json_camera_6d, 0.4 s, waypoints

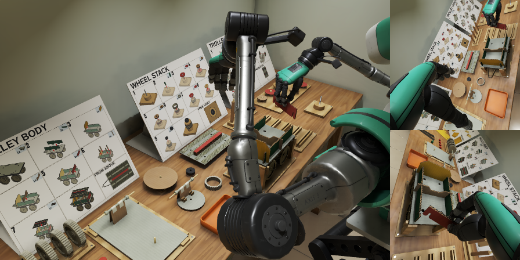R 309 -96 1264, -12 85 52, -90 13 -42, 0, tips 15 39 125, 24 54 126, 6 54 125, -10 41 59, -21 40 53. L 88 -72 830, -1 83 55, 13 55 -83, 96, tips 15 12 123, 21 -106 124, 4 -106 125, -13 -107 122, -28 -104 102. Base. Camera 812, 1 -83 -55
{"right": {"position": [0.309, -0.096, 1.264], "rotation": [0.422, 0.515, -0.746, -0.899, 0.132, -0.417], "gripper": 0.000, "thumb": [0.015, 0.039, 0.125], "index": [0.024, 0.054, 0.126], "middle": [0.006, 0.054, 0.125], "ring": [-0.010, 0.041, 0.059], "little": [-0.021, 0.040, 0.053]}, "left": {"position": [0.088, -0.072, 0.830], "rotation": [0.991, -0.066, 0.114, 0.131, 0.549, -0.826], "gripper": 0.096, "thumb": [0.015, 0.012, 0.123], "index": [0.021, -0.106, 0.124], "middle": [0.004, -0.106, 0.125], "ring": [-0.013, -0.107, 0.122], "little": [-0.028, -0.104, 0.102]}, "base": [0.000, 0.000, 0.000]}

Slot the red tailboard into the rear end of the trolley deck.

{"right": {"position": [0.285, -0.073, 1.240], "rotation": [0.757, 0.370, -0.538, -0.648, 0.329, -0.687], "gripper": 0.000, "thumb": [0.016, 0.046, 0.123], "index": [0.023, 0.050, 0.124], "middle": [0.006, 0.051, 0.124], "ring": [-0.010, 0.041, 0.059], "little": [-0.021, 0.040, 0.053]}, "left": {"position": [0.088, -0.072, 0.830], "rotation": [0.991, -0.066, 0.113, 0.131, 0.549, -0.826], "gripper": 0.096, "thumb": [0.015, 0.012, 0.123], "index": [0.021, -0.106, 0.124], "middle": [0.004, -0.106, 0.125], "ring": [-0.013, -0.107, 0.122], "little": [-0.028, -0.104, 0.102]}, "base": [0.000, 0.000, 0.000]}
